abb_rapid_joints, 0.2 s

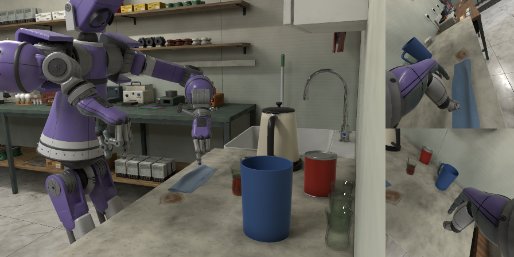R joints 86 95 -80 121 78 -49 19, 389 -371 205, 0 0 -100, 98 20 0, 11, tips 15 28 124, 15 65 125, 7 43 74, -10 40 66. L joints 77 50 -89 111 70 -43 -2, 401 70 74, 0 0 -100, -42 91 0, 44, tips 15 -6 124, 15 -87 125, 7 -44 74, -10 -40 66. Torso joints 527. Camera 888 -1010 415, -42 89 -20, 91 42 -4
T_ROB_R: MoveAbsJ [85.7,95.0,-80.3,120.6,77.5,-49.3,18.6], vmax, fine, tool0;
T_ROB_R: g_MoveTo 11.2;
T_ROB_R: Set_thumb [15.0,28.1,124.0];
T_ROB_R: Set_index [15.2,65.3,125.1];
T_ROB_R: Set_middle [6.5,43.2,74.2];
T_ROB_R: Set_ring [-9.9,40.5,65.7];
T_ROB_L: MoveAbsJ [76.6,49.5,-89.2,111.4,70.2,-42.9,-1.8], vmax, fine, tool0;
T_ROB_L: g_MoveTo 43.9;
T_ROB_L: Set_thumb [14.9,-6.5,124.2];
T_ROB_L: Set_index [15.1,-87.1,125.3];
T_ROB_L: Set_middle [6.5,-43.7,73.9];
T_ROB_L: Set_ring [-9.9,-39.8,65.6];
Set_torso [527.0];

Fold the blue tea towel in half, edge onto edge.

T_ROB_R: MoveAbsJ [85.7,94.9,-80.3,120.6,77.4,-49.3,18.6], vmax, fine, tool0;
T_ROB_R: Set_thumb [15.0,28.2,124.0];
T_ROB_R: Set_index [14.3,65.7,124.9];
T_ROB_R: Set_middle [6.5,43.1,74.3];
T_ROB_R: Set_ring [-9.9,40.8,66.1];
T_ROB_L: MoveAbsJ [76.7,47.0,-90.3,106.9,79.5,-42.2,-17.2], vmax, fine, tool0;
T_ROB_L: Set_thumb [15.0,-6.5,124.2];
T_ROB_L: Set_index [15.1,-87.3,125.3];
T_ROB_L: Set_middle [6.5,-43.6,74.0];
T_ROB_L: Set_ring [-9.9,-39.8,65.7];
